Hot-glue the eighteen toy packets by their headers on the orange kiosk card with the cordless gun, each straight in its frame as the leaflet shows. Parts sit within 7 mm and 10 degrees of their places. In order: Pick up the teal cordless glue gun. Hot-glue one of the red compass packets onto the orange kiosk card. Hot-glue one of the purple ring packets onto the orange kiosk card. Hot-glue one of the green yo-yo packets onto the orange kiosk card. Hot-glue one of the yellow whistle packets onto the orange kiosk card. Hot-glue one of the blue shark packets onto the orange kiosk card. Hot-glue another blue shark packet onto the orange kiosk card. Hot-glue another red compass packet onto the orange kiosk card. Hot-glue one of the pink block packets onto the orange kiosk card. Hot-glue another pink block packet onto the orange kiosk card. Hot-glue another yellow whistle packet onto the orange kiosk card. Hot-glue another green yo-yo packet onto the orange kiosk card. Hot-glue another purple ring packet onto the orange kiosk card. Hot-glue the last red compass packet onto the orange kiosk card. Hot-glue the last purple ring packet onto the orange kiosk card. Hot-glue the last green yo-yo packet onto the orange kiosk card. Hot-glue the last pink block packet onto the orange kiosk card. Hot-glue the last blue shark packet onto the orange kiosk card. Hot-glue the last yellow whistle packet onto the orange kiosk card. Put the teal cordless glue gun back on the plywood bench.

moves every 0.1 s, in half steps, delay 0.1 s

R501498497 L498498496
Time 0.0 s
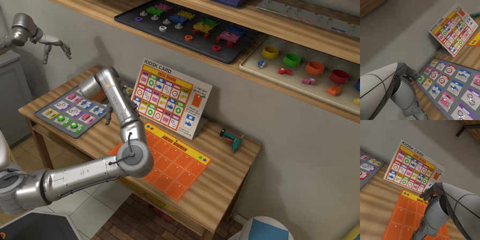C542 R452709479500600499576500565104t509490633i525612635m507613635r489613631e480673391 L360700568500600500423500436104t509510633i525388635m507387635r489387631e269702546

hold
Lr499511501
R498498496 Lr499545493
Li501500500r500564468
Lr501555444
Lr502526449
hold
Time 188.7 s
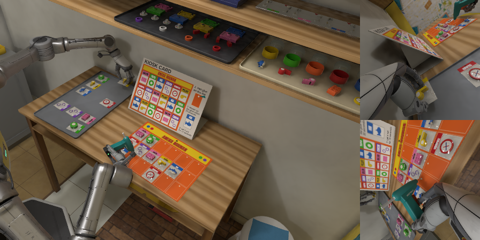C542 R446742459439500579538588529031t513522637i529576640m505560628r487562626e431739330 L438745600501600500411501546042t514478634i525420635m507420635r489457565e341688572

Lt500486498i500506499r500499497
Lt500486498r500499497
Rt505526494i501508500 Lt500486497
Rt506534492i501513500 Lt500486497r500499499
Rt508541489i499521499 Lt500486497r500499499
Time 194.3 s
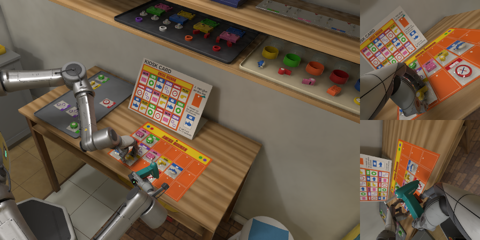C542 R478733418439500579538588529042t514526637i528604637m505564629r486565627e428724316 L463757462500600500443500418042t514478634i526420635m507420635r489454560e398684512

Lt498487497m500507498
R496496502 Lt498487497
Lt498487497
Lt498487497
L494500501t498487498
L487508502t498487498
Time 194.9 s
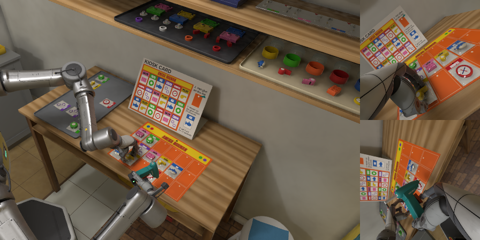C542 R478733418439500579538588529042t514526637i528605637m505564629r486565627e428724316 L463757463500600500443500418042t514478634i526420635m507420635r489454560e398684512

L486512503t498487498
L490512503t498487497
L496508500t498487497
L497506499t498487497
L496504500t498487498
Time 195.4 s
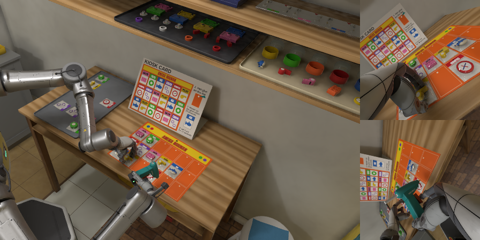C542 R478733419439500579538588529042t514526637i528605637m505564629r486565627e428723316 L462760463500600500443500418042t514478634i526420635m507420635r489454560e398685513

Lt498487498e503498492
L496500502t498487498
Lt498486497
Lt498486497
Lt499493499i500503500m500503500
Lt500501500i500500501m500501500
L496502500i500499500m500499500
L497502499
Lt500501500i500498500m500499500
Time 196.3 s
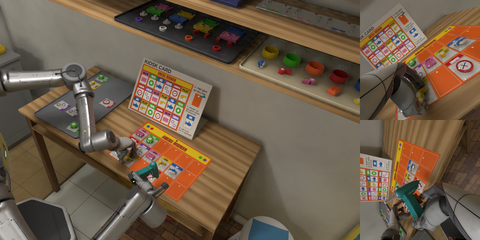C542 R478733418439500579538588529042t514526637i528605637m505564629r486565627e428724316 L462760463501600500443501418044t514480634i526420635m507419635r489454560e398685513

L498500501i500498500m500499500
L496490502t499504500i500495500m500495500
L496472502i500494500m500495500
R490496512 L494446505i500496500r500501502e497468504
R480496530 L488426511500502500500i500499500m500499500r500501506e492448515
R466496553 L471428532500510500500r500502508e480448541
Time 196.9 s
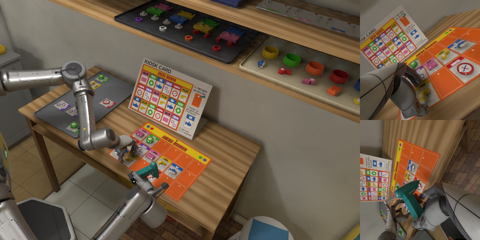C542 R478733419439500579538588529042t514526637i528605637m505564629r486565627e428724316 L461755463501600500443500418054t513484634i526414635m507414635r489454560e397682514

R456496569 L450448561501522502500m500501500r500502507
R448498578 L435470584500530500500r500501505
R447498581 L429488594500532500500r500500503
R448498580 L428496597501534502500r500500502e417488611
R451504576 L428500597499534503500e405488609
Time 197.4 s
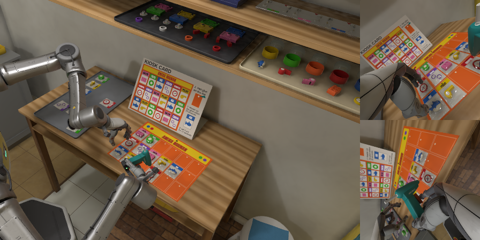C542 R468733436439500579538588529042t514526637i528605637m504564629r486565627e431727321 L450744479502600501429501430054t513484634i526414635m507414635r489456570e386673535

R459516561 L431498598498532501500e392488606
R474532538 L436498600498532501500
R488532517 L440498602501532502500
L440498604501530502500
L444498607500530500500e367494565
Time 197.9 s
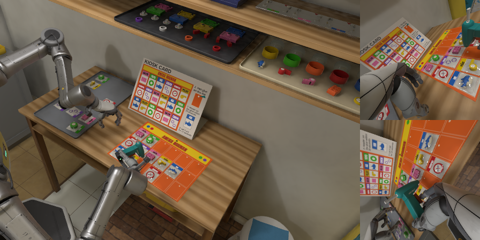C542 R460738449439500579538588529042t514527637i528605637m504564629r486565627e433732327 L434744504501600500411501454054t513484634i526414635m507415635r489457571e358670562

R497498499 L447500608498530501500e367488551
L449500608498530501500e370486539
L452500609500528500500e378488528
L456498612500528500500e389480516
L459498610500528500500e409478506
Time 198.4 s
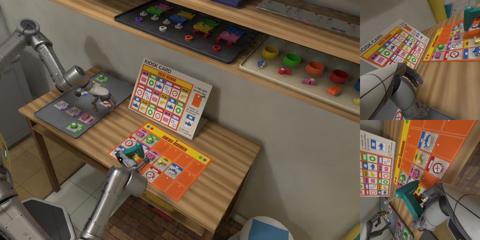C542 R460739449439500579538588529042t514527637i528605637m504564629r486565627e432733327 L421744531500600501402500479054t513484634i526414635m507415635r489457571e325668575

L461498609499528498500e421474499
L461496609500528500500
L460498612500528500500
L464496610500528500500
L466496614500526500500
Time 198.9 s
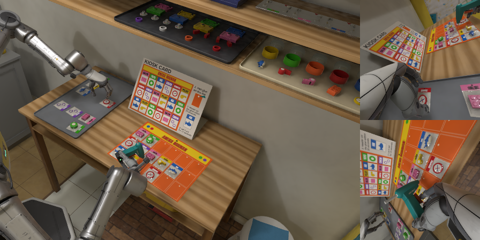C542 R460739449439500579538588529042t514527637i528605637m504564629r486565627e432733327 L412744560500600500400500504054t513484634i526414635m507415635r489457571e305660575

L467496613501526502500
L470498614501526502500
L473498615501526502500
L475498615501526502500
L478500612501526502500
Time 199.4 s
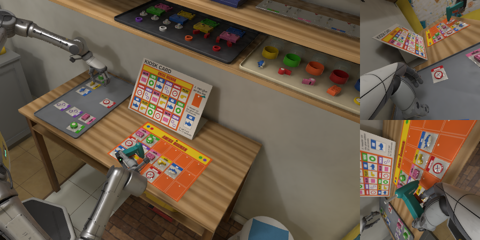C542 R460739449439500579538588529042t514527637i528605637m504564629r486565627e432733327 L404744590501600500404501527054t513484634i526414635m507415635r489457571e302661575

L480500611501526502500e561546510
L480502611501526502500e581548506
L482510597500522500500
L486524570500516500500
L489526541503508501500
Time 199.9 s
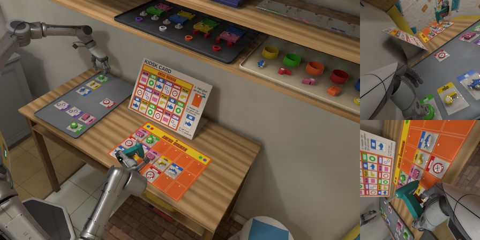C542 R460739450439500579538588529042t514527637i528605637m504564629r486565627e432733327 L400745618501600499412502547054t513484634i526414635m507415635r489457571e316674577

L495514516
hold
L498498496
hold
hold
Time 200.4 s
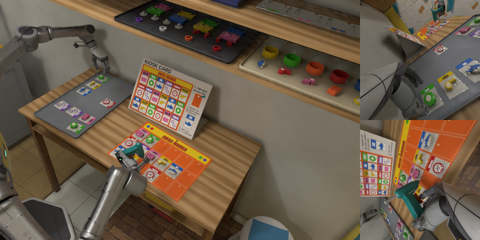C542 R460739449439500579538588529042t514527637i528605637m504564629r486565627e432733327 L399748624501600500414501550053t513484634i526414635m507415635r489457571e322678576

hold
R501498497 L499498494
hold
hold
L499498498
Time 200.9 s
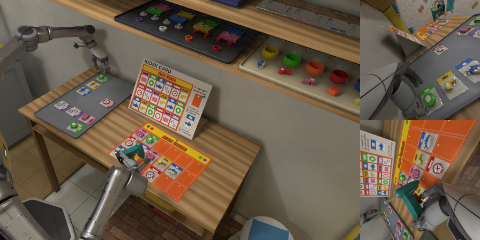C542 R460739449439500579538588529042t514527637i528605637m504564629r486565627e432733327 L399749623501600500414501550053t513484634i526414635m507415635r489457571e322678576

hold
L499502498
R497504495 L496522500
R498512492 L494546501
R499516494 L496552500
R498512496501498497500 L497542499
R499506498 L497522499
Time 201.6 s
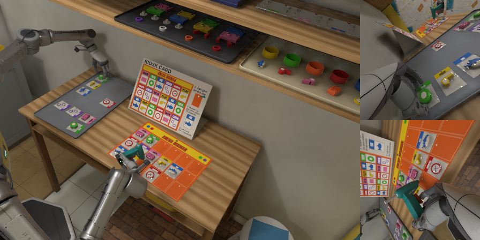C542 R460741449439500579538588529042t514527637i528605637m504564629r486565627e431734326 L399756624500600500414501550053t513484634i526414635m507415635r489457571e324683576

hold
L498498496
hold
Rt503519496i498509497
Rt506530492i499502500
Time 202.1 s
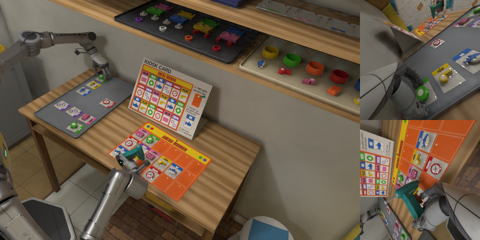C542 R460742448438501579538588529042t514527637i528605637m504564629r486565627e431734326 L398760624501600500414501550053t513484634i526414635m507415635r489457571e324685576

Rt507536490i500482503
Rt508540489i503479503
Ri502479502
Ri500479500
Rt507540489i499480498
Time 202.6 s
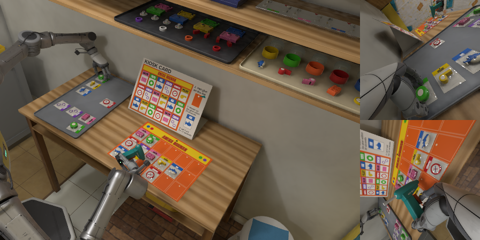C542 R460742449438501579539588529036t514524637i529590639m505562629r486564626e431734327 L398760624501600500414501550053t513484634i526414635m507415635r489457571e324685576

Ri498480498
Ri497480497
hold
hold
Rt503518497
